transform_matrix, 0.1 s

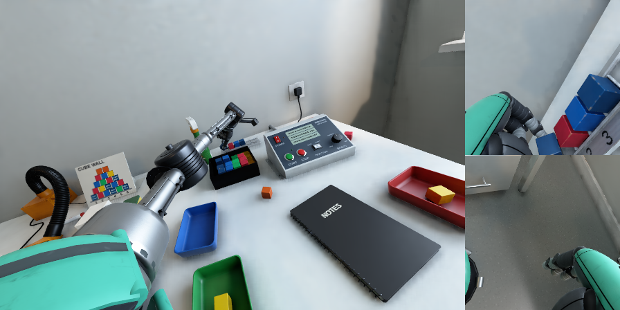R 168 -340 517, -33 0 -94, 94 0 -33, 96, tips 15 -12 123, 21 106 124, 4 106 125, -13 107 122, -28 104 102. L 633 685 783, -38 33 -86, -56 -82 -7, 10, tips 15 -29 124, 15 -63 125, 7 -45 63, -10 -42 56, -22 -42 51. Base. Head 48 15. Camera 233 69 1117, 50 72 -48, 69 -67 -28
right matrix: -0.001 0.943 -0.333 0.168 1.000 0.003 0.003 -0.340 0.004 -0.333 -0.943 0.517; gripper: 0.096; thumb: 0.015 -0.012 0.123; index: 0.021 0.106 0.124; middle: 0.004 0.106 0.125; ring: -0.013 0.107 0.122; little: -0.028 0.104 0.102
left matrix: 0.731 -0.564 -0.384 0.633 -0.461 -0.823 0.332 0.685 -0.504 -0.065 -0.861 0.783; gripper: 0.010; thumb: 0.015 -0.029 0.124; index: 0.015 -0.063 0.125; middle: 0.007 -0.045 0.063; ring: -0.010 -0.042 0.056; little: -0.022 -0.042 0.051
base: 0.000 0.000 0.000
head: 0.836 0.261

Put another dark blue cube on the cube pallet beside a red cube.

left matrix: 0.704 -0.568 -0.427 0.633 -0.442 -0.821 0.363 0.684 -0.556 -0.067 -0.829 0.783; gripper: 0.000; thumb: 0.016 -0.041 0.120; index: 0.017 -0.052 0.122; ring: -0.011 -0.042 0.057; little: -0.021 -0.042 0.051
head: 0.835 0.264
